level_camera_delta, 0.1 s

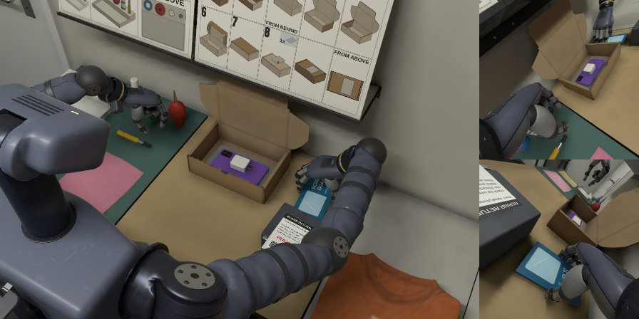R 183 1120 838, 0 100 0, -90 0 43, 75, tips 15 5 126, 21 94 126, 4 95 125, -13 95 122, -27 94 107. L -247 1009 982, 12 99 -7, -86 6 -50, 16, tips 15 -25 124, 15 -68 125, 7 -43 74, -10 -40 66, -21 -39 60. Base. Camera 1135, -2 76 65, 100 2 0

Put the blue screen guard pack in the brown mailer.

R501497499500500500485t500512500i500492501m500498500r500498500l500500500 L500500500500500500501t500500500i500500500m500500500r500500500l500500500 B500500500
